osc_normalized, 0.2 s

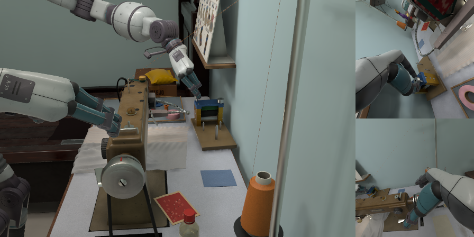R 552 -452 306, 12 70 -71, 98 -18 0, 119, tips 21 -14 152, 30 130 154, 6 130 155. L 782 148 135, 50 6 -87, -20 98 -6, 10, tips 20 -34 153, 24 -74 154, 9 -56 78. Base. Camera 750 -984 547, -3 91 -41, 100 3 -2

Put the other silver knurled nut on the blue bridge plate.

[0.000, 0.000, 0.000, 0.000, 0.000, 0.000, -1.00, 0.000, 0.000, 0.000, 0.000, 0.000, 0.000, 0.000, 0.000, 0.000, -0.001, 0.001, -0.029, 0.000, 0.000, 0.000, 1.00, 0.000, 0.000, 0.000, 0.000, 0.000, 0.000, 0.000, 0.000, 0.000, 0.000, 0.000, 0.000]
